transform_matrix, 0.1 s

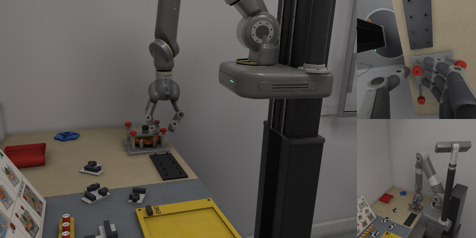R 352 -98 96, 0 0 -100, 100 -5 0, 32, tips 0 -28 176, 30 26 178, 0 27 178, -30 25 178. Base. Camera 500 1082 467, -16 -95 -28, -99 16 2
matrix: 0.051 0.999 0.001 0.352 0.999 -0.051 -0.002 -0.098 -0.002 0.001 -1.000 0.096; gripper: 0.032; thumb: 0.000 -0.028 0.176; index: 0.030 0.026 0.178; middle: 0.000 0.027 0.178; ring: -0.030 0.025 0.178
base: 0.000 0.000 0.000

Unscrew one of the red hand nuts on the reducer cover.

matrix: 0.506 0.862 -0.001 0.352 0.862 -0.506 -0.002 -0.097 -0.002 0.001 -1.000 0.096; thumb: 0.000 -0.028 0.175; middle: 0.000 0.026 0.178; ring: -0.030 0.026 0.178
